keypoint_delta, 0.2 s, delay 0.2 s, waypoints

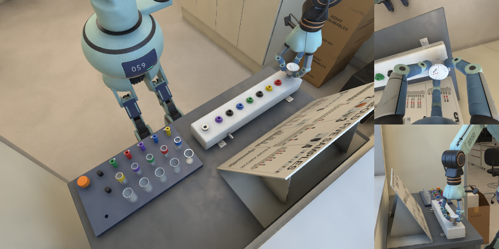R 313 516 551, 0 100 1, 98 0 -20, 33, tips 0 -21 146, 24 12 146, -23 13 146. Base. Camera 592, -5 83 55, 100 5 0

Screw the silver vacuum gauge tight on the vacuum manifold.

R503499501533500524465500476t500529483i462482474m536480475 B500500500
